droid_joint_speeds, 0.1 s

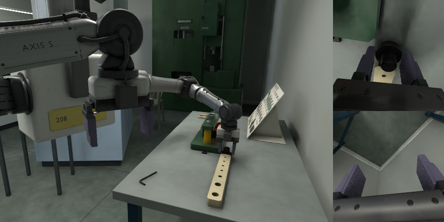R joints 107 33 -86 99 106 -100 86, 504 -125 1138, 0 0 -100, 30 96 0, 94. L joints 17 83 -30 107 79 -80 -46, 391 519 859, -1 0 -100, 92 39 -1, 47. Torso joints 292. Base. Camera 842 -364 1288, -66 71 -26, 73 68 1

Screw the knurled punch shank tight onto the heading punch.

[0.00, 0.00, 0.00, 0.00, 0.00, 0.00, 0.00, 0.00, 0.01, -0.01, 0.00, 0.00, 0.00, -0.01, 0.00, 0.93, 0.000, 0.000, 0.000, 0.00]
